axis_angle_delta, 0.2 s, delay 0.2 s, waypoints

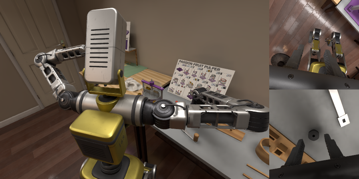R 340 -380 47, 0 1 -100, -51 86 0, 48. L 246 174 323, 0 0 -100, -4 -100 0, 48. Base. Camera -339 -269 704, 78 31 -54, 31 -95 -10

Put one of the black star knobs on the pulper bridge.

right position: 0.0 0.0 -2.0
left position: 0.1 -0.1 0.1
base: 0.0 0.0 0.0
